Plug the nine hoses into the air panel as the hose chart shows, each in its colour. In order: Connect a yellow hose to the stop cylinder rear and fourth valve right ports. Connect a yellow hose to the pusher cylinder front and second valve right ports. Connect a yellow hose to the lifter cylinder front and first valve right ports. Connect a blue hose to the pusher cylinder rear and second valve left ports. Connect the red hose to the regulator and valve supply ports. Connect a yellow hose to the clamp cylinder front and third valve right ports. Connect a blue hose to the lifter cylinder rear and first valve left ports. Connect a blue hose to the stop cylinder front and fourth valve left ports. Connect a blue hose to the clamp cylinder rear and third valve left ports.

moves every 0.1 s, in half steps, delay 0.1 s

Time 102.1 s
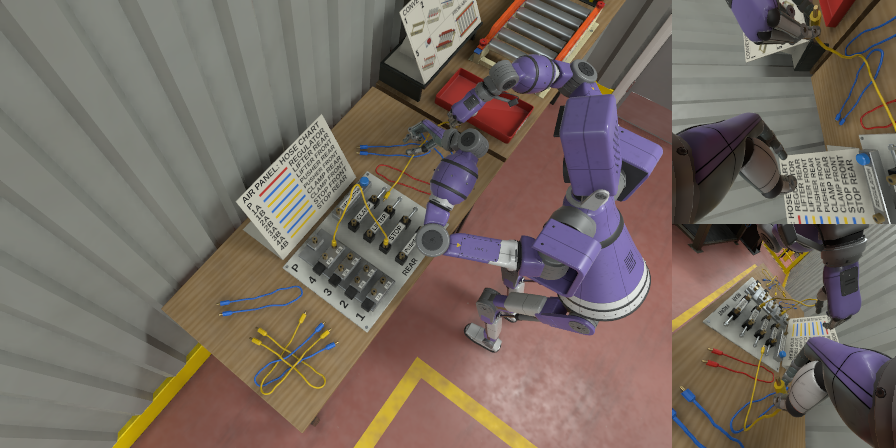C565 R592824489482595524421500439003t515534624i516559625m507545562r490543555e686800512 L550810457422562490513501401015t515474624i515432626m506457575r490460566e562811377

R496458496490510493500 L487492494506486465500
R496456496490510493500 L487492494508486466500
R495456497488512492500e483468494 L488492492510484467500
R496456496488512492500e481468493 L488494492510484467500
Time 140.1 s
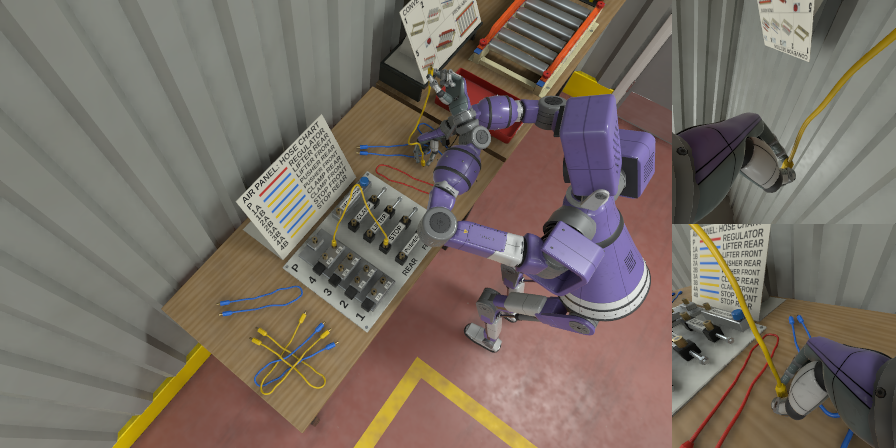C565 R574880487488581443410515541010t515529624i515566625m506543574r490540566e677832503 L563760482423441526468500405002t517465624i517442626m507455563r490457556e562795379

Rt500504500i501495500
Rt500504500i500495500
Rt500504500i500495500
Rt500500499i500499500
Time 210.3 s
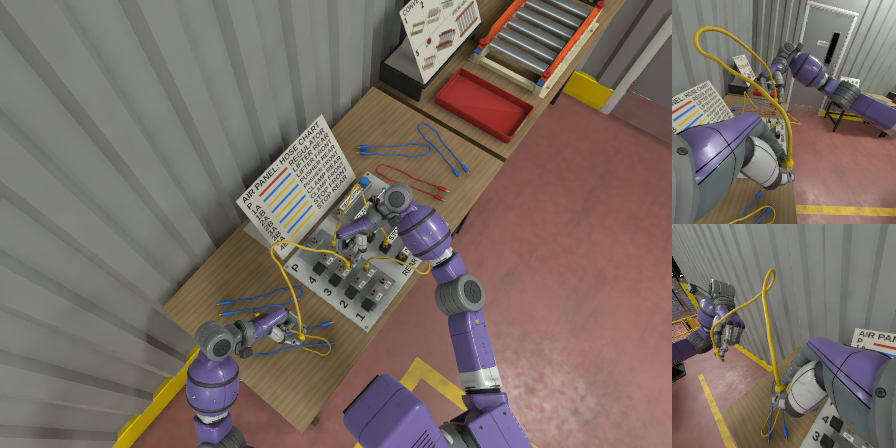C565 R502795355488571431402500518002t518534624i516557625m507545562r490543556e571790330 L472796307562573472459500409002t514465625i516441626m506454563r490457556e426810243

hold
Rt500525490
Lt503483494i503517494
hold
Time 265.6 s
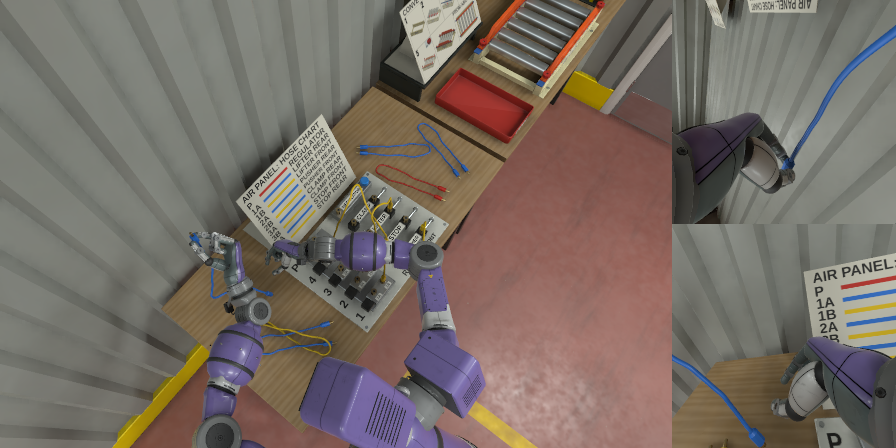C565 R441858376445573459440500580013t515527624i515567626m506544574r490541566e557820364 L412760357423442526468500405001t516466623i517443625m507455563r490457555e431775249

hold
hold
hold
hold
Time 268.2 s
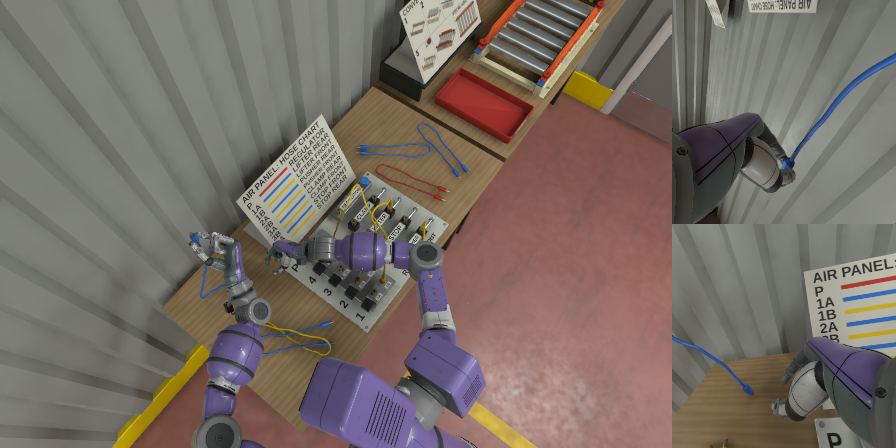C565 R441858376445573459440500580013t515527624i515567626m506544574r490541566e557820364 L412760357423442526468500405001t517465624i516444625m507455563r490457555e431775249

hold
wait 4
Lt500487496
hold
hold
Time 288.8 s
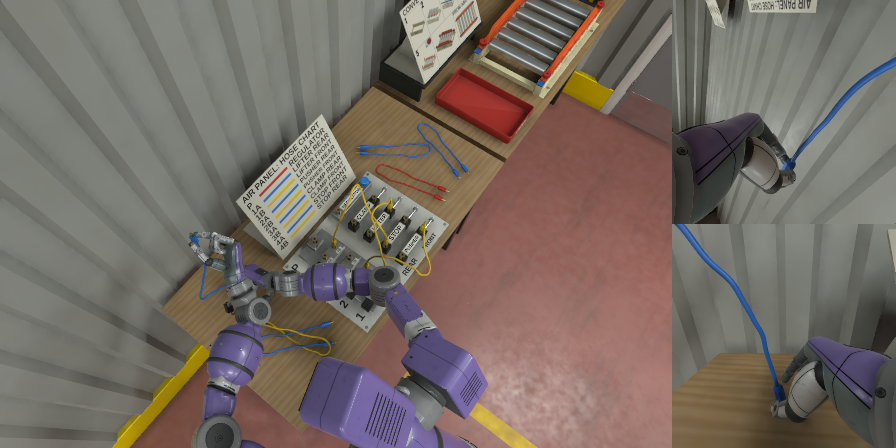C565 R413879365442578476440480578018t515524624i515570626m507543574r490540566e529837352 L412760357423442526468500405003t516467624i517442625m507455563r490457555e431775249

R531482520498500499500
R530488517500500504500
R525496512503500513500
R518502509505498521500
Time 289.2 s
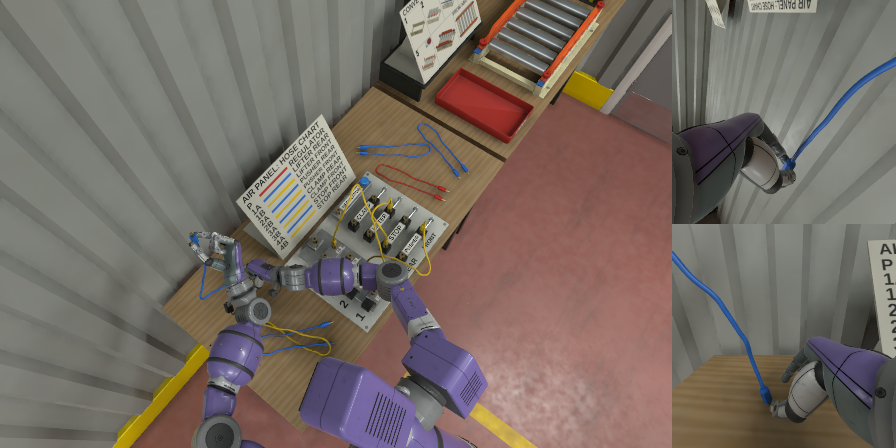C565 R418876369442578476441480578018t515524624i515570626m507543574r490540566e535835355 L412760357423442526468500405003t516467624i517442625m507455563r490457555e431775249

R508508502504496524500
R500512496505496522500
R489512490504498515500
R481512488502500510500
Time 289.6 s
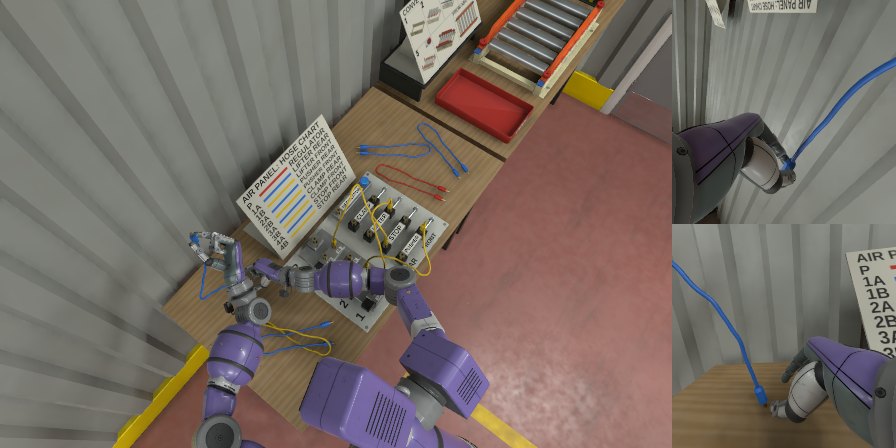C565 R420877370432569477443469576018t515524624i515570626m507543574r490540566e541842353 L412760357423442526468500405003t516467624i517442625m507455563r490457555e431775248

R476510486
R474510485
R474508485
R478506487
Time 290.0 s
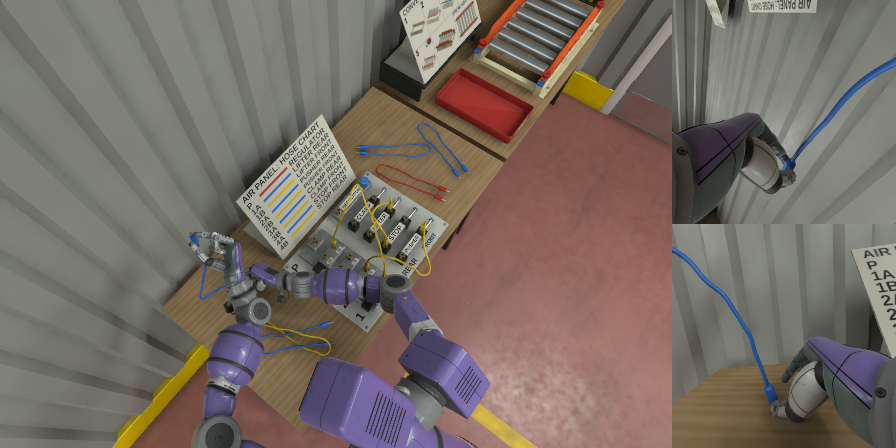C565 R416879367429567478444466576018t515524624i515570626m507543574r490540566e537847348 L412760357423442526468500405003t516467624i517442625m507455563r490457555e431775249

R483504489
R489504495
R495502497
hold
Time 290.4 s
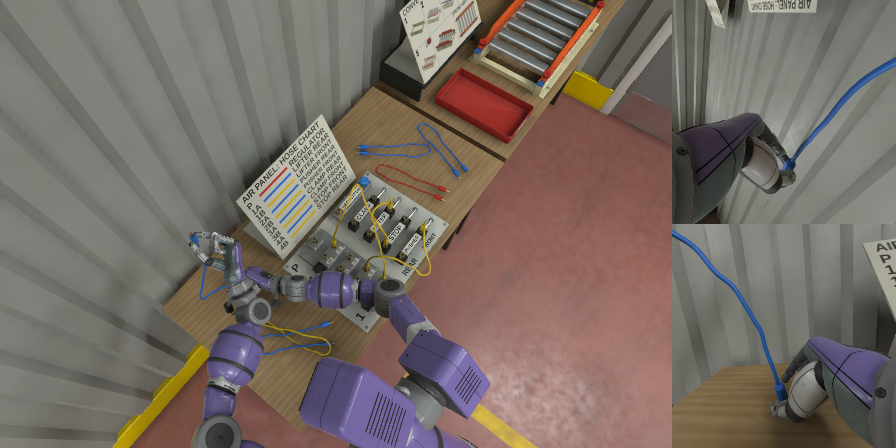C565 R412880365429567478445466576018t515524624i515570626m507543574r490540566e533848346 L412760357423442526468500405003t516467624i517442625m507455563r490457555e431775249

Lt501486496i502517493
hold
hold
hold
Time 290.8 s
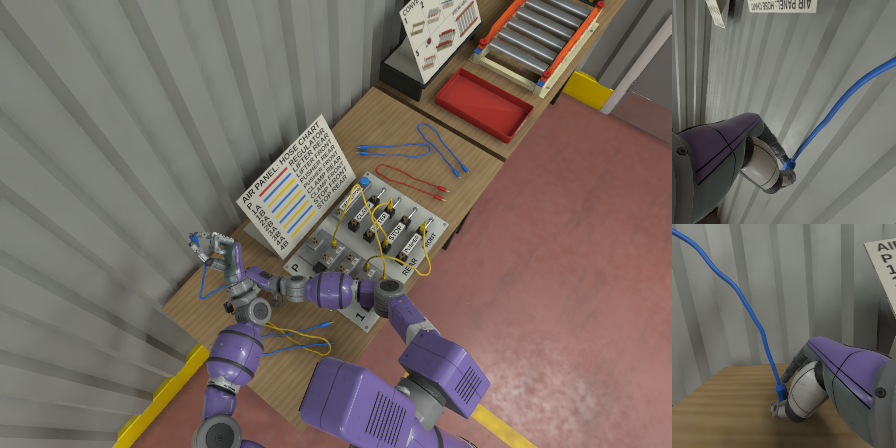C565 R411880365429567478445466576018t515524624i515570626m507543574r490540566e533848346 L412760357423442526468500405003t516467624i516443625m507455563r490457555e431775249

hold
hold
hold
hold
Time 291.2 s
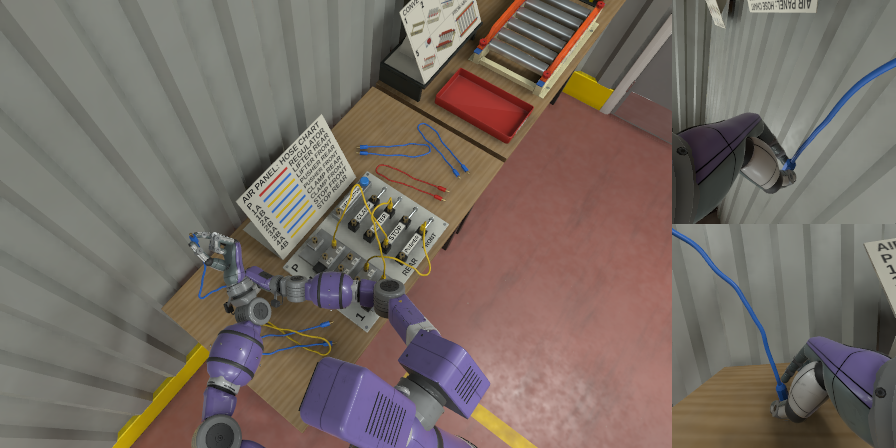C565 R411880365429567478445466576018t515524624i515570626m507543574r490540566e533848346 L412760357423442526468500405003t516467624i516443625m507455563r490457555e431775249

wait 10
Lt500485495i503515494
hold
hold
hold
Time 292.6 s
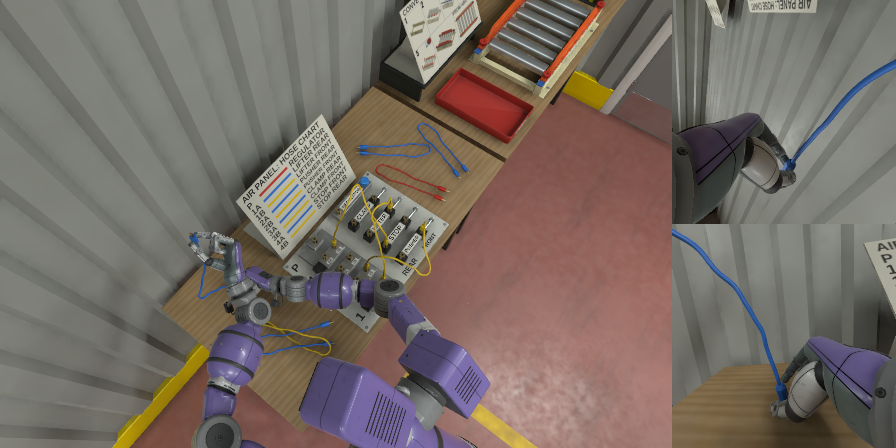C565 R411880365429567478445466576018t515524624i515570626m507543574r490540566e533848346 L412760357423442526468500405003t516467624i517443625m507455563r490457555e431775249

hold
hold
hold
hold
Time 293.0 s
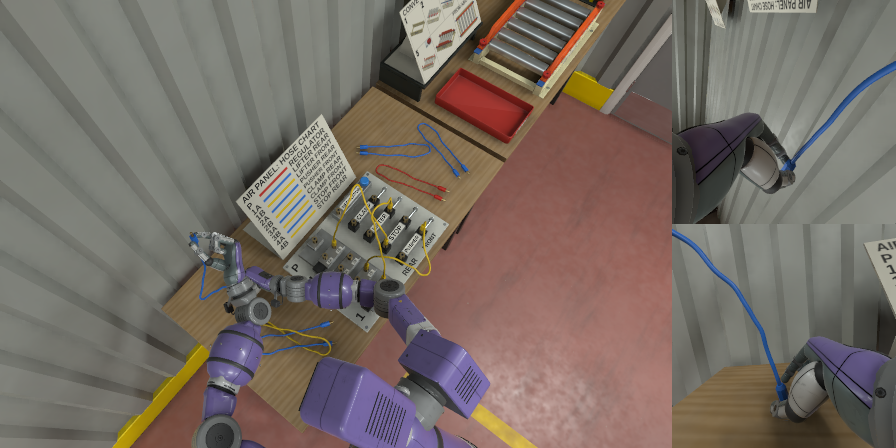C565 R411880365429567478445466576018t515524624i515570626m507543574r490540566e533848346 L412760357423442526468500405003t515467624i517443625m507455563r490457555e431775249

hold
hold
hold
R500500500500500504500t500504500i500494500
R498500499500498509500t500505500
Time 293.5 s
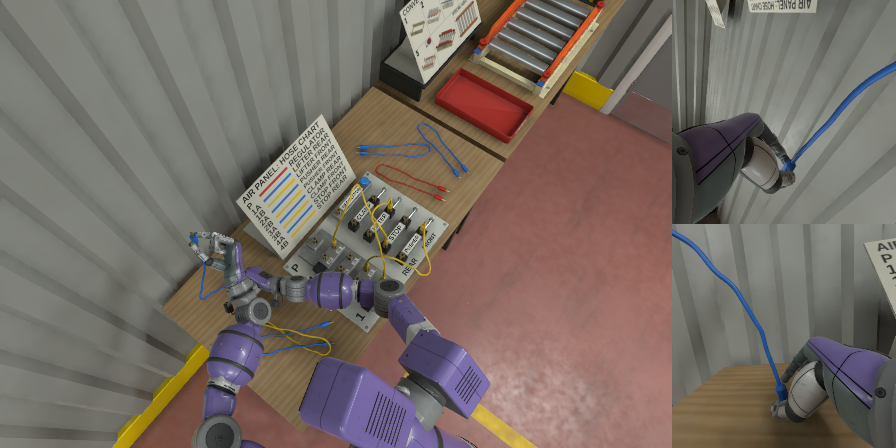C565 R411880365429566478445466576018t515524624i515570626m507543574r490540566e533848346 L412760357423442526468500405003t515467624i517443625m507455563r490457555e431775249

Ri500494500
Rt500504500i501493500
Rt500504500i501494500 Lt503485495
Ri501493500
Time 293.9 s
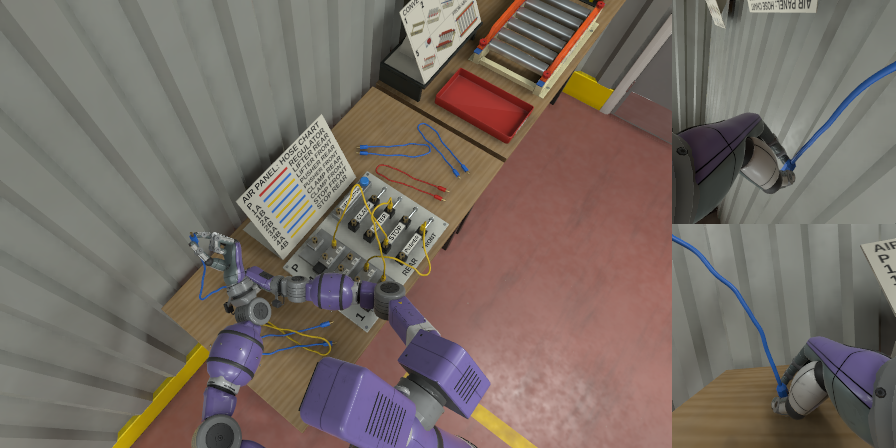C565 R411880364426564477445464575008t515529624i515562626m507543574r490540566e533849345 L412760357423442526468500405003t515467624i517443625m507455563r490457555e431775249

Rt500504500i501493500
Rt500504500i501493500
Rt500508498i501491497r500500499
Rt501517494i502483492m500500497r500500497
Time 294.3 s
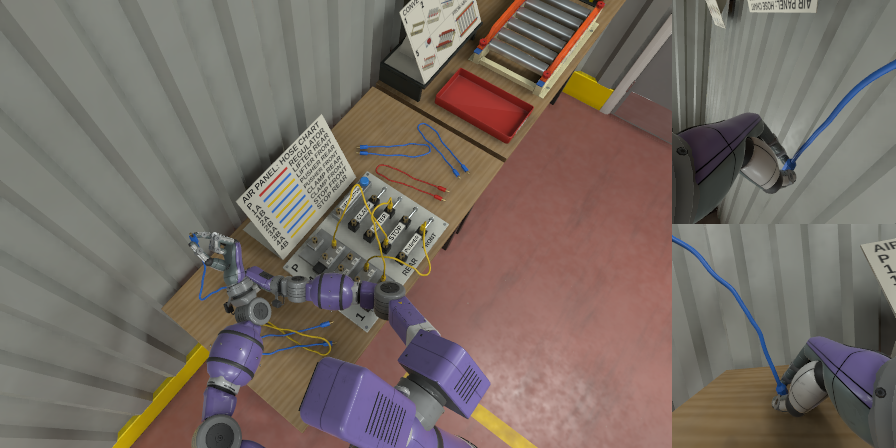C565 R411880364426564477445464575004t515531625i516557627m507543574r490540566e533850345 L412760357423442526468500405003t517467624i517443625m507455563r490457555e431775249

Rt502524490i504477488
Rt503524490m500500497r500500497
Rt502519492i503483491m500500497r500500497
Rt503519492i504482491m500500497r500500497
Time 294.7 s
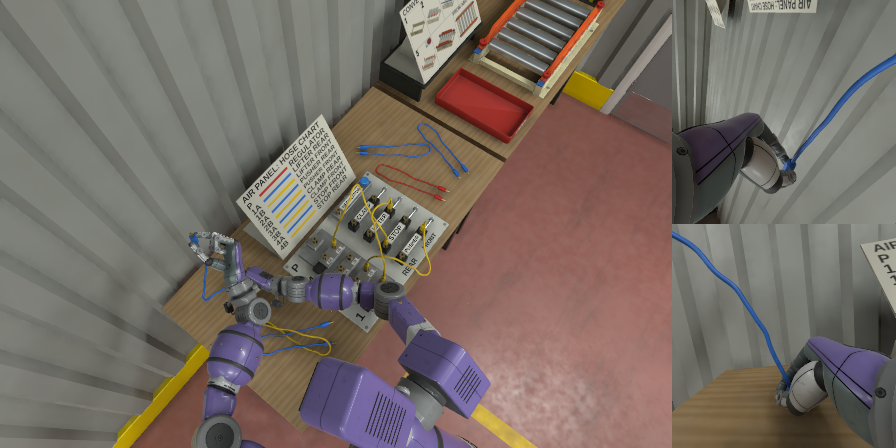C565 R411880364426564477445464575000t515539622i518548623m507544571r490540563e533850345 L412760357423442526468500405003t517467624i517443625m507455563r490457555e431775249

Ri503482491m500500497r500500497
Rt503520492m500500497r500500497
Rt501496502i499507502m499500500r500500499
Rt500501502i499503502m499500507r500500507
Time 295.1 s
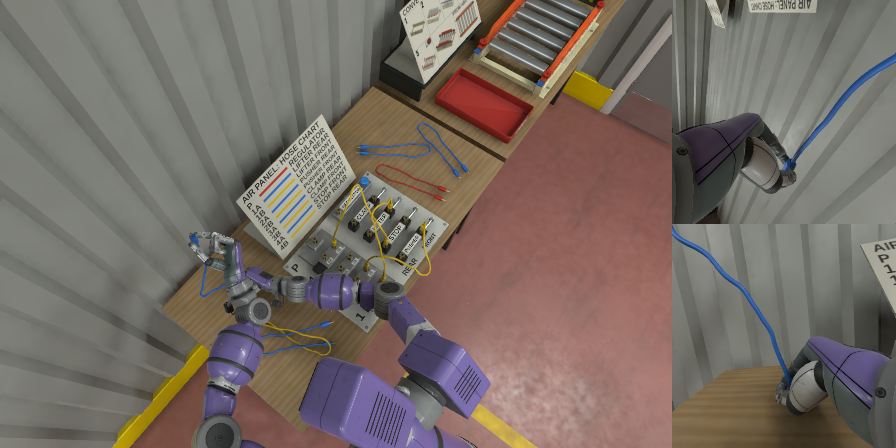C565 R411880364426564477445464575000t514540622i518548623m507544567r490540559e533850345 L412760357423442526468500405003t517467624i517443625m507455563r490457555e431775249

Ri499502502
Rt500495501i498509501m500500503r500500505
Rt500489500i498514500m500500502r500501502
Rt501485500i499519499
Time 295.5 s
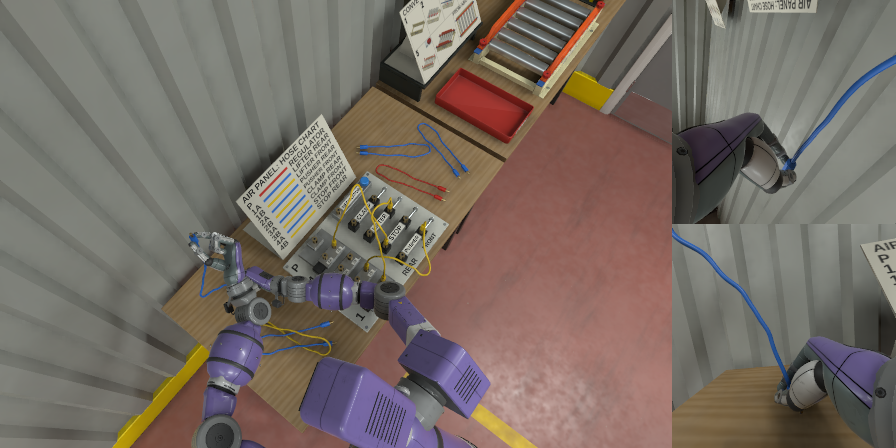C565 R411880364426564477445464575000t515537624i516555626m506544573r490540566e533850345 L412760357423442526468500405003t517467624i517443625m507455563r490457555e431775249

Ri499512500
Rt500494500
hold
hold
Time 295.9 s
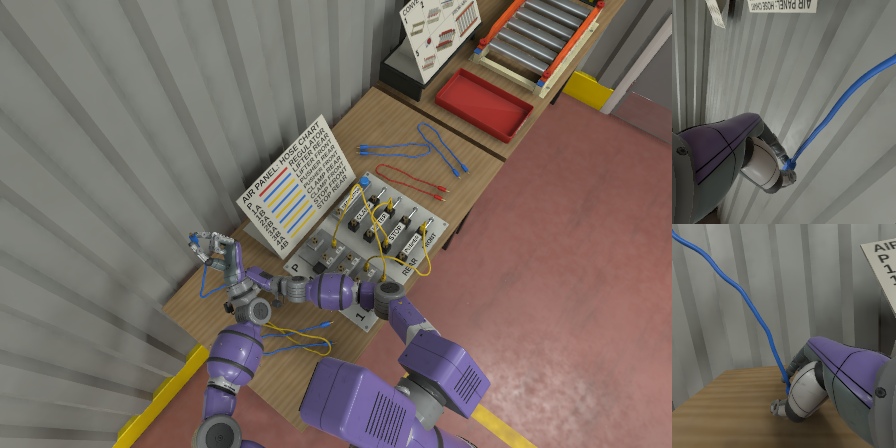C565 R411880364426564477445464575017t515524624i515570625m506543574r490541566e533850345 L412760357423442526468500405003t517467624i517443625m507455563r490457555e431775249

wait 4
R502498501496500498500
R504498502491500496500
R505498507482500491500
R507498508476498486500
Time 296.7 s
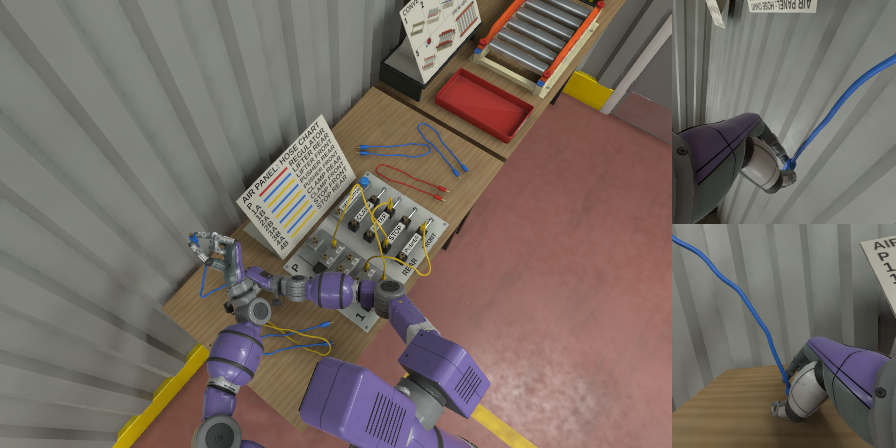C565 R412880365427564475445467576018t515524624i515570625m506543574r490541566e533848346 L412760357423442526468500405003t517467624i517443625m507455563r490457555e431775249

R510498512473498482500 Lt500485495
R512498512471498481500
R518496518474500485500
R526494524479500488500
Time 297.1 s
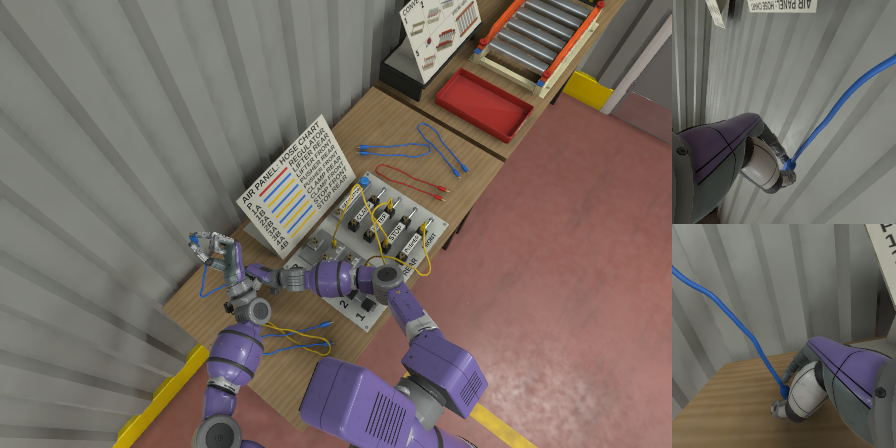C565 R414880366435566462442488580018t515524624i515570625m506543574r490541566e531835354 L412760357423442526468500405003t516467624i517443625m507455563r490457555e431775249

R534494526488500492500
R539488530496500496500
R542484528e531464522
R540474527e534460521
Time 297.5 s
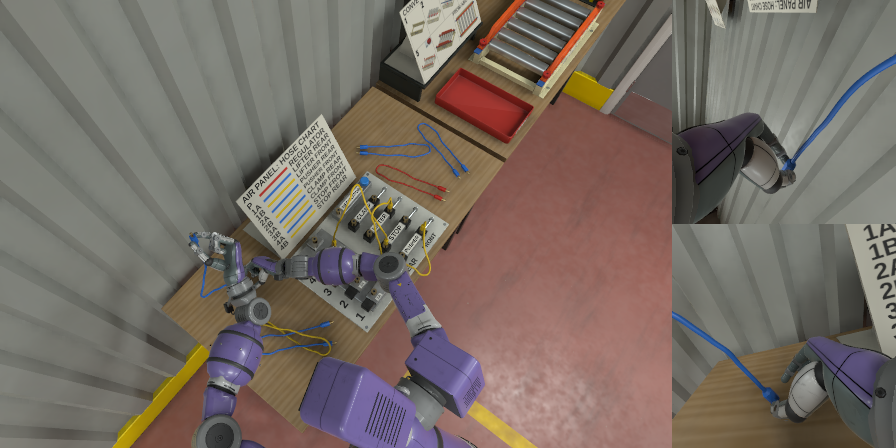C565 R420878371438565456442499581018t515524624i515570625m506543574r490541566e534826359 L412760357423442526468500405003t516467624i517443625m507455563r490457555e431776249

R539462526e537462520
R537454525e539466517
R533448523
R527452518
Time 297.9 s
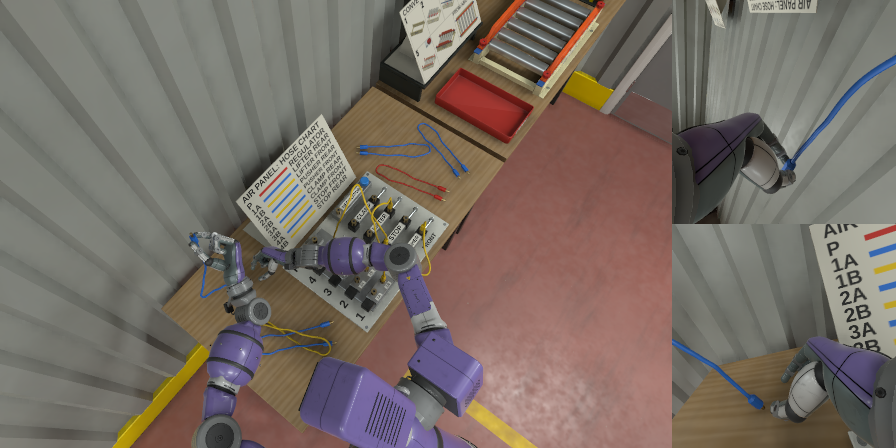C565 R429871377439566456442500581018t515524624i515570625m506543574r490541566e542818363 L412760357423442526468500405003t516467624i517443625m507455563r490457555e431775249

R521466512
R513476509
R507488504
hold
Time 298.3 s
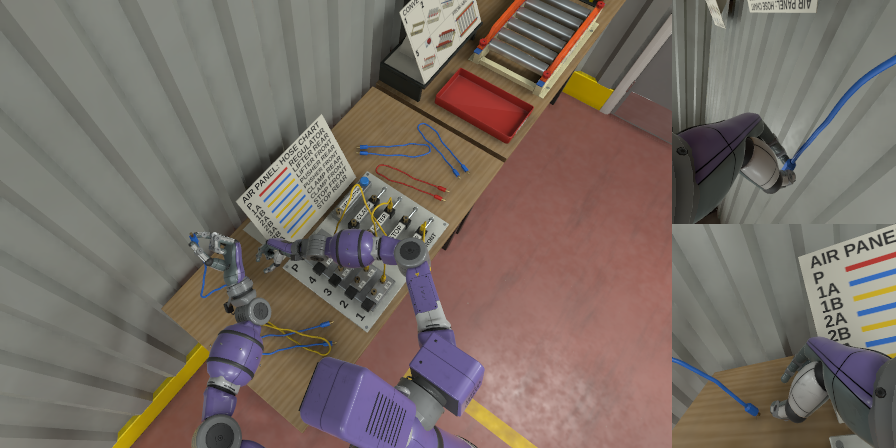C565 R433863381439566456442500581018t515524624i515570625m506543574r490541566e547814365 L412760357423442526468500405003t516467624i517443625m507455563r490457555e431775249

hold
hold
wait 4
Lt503485495
hold
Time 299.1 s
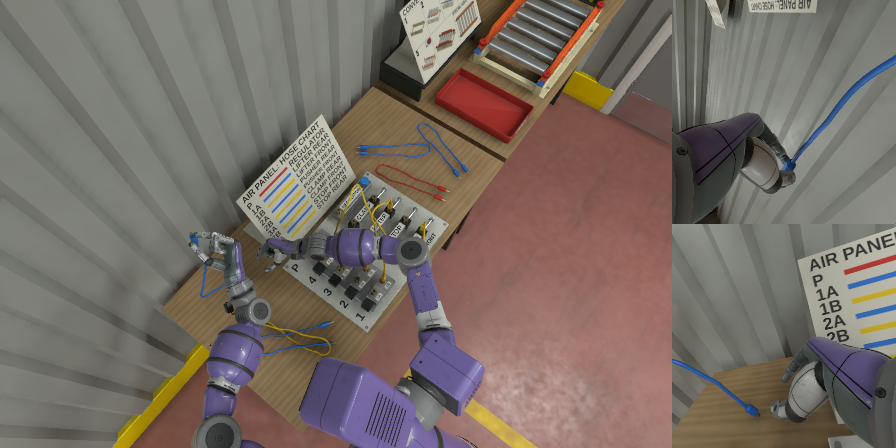C565 R433862381439566456441500581018t515524624i515570625m506543574r490541566e548814365 L412760357423442526468500405003t516467624i517443625m507455563r490457555e431775249

hold
hold
hold
hold
